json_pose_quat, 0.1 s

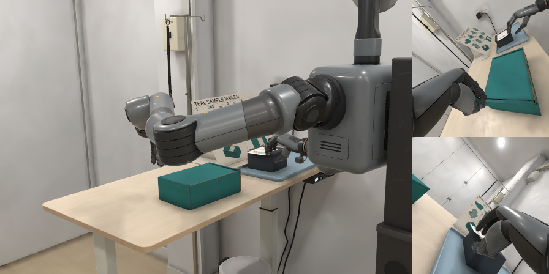R 539 -190 968, 73 -3 -69, 69 8 72, 26, tips 17 26 124, 25 68 125, 6 68 124, -15 69 121. L 575 273 1027, 7 -10 -99, -64 76 -12, 0, tips 16 -40 123, 24 -51 125, 6 -51 125, -13 -52 121. Base. Camera -587 1022 1392, 76 -61 -21, -63 -78 -3
{"right": {"position": [0.539, -0.190, 0.968], "rotation": [0.300, 0.628, 0.670, 0.258], "gripper": 0.026, "thumb": [0.017, 0.026, 0.124], "index": [0.025, 0.068, 0.125], "middle": [0.006, 0.068, 0.124], "ring": [-0.015, 0.069, 0.121]}, "left": {"position": [0.575, 0.273, 1.027], "rotation": [0.017, -0.341, 0.938, -0.057], "gripper": 0.000, "thumb": [0.016, -0.040, 0.123], "index": [0.024, -0.051, 0.125], "middle": [0.006, -0.051, 0.125], "ring": [-0.013, -0.052, 0.121]}, "base": [0.000, 0.000, 0.000]}

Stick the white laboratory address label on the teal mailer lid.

{"right": {"position": [0.540, -0.190, 0.968], "rotation": [0.300, 0.628, 0.671, 0.257], "thumb": [0.017, 0.025, 0.124], "index": [0.025, 0.069, 0.125]}, "left": {"position": [0.576, 0.272, 1.026], "rotation": [0.017, -0.345, 0.937, -0.057], "thumb": [0.017, -0.042, 0.122], "index": [0.024, -0.050, 0.124]}}
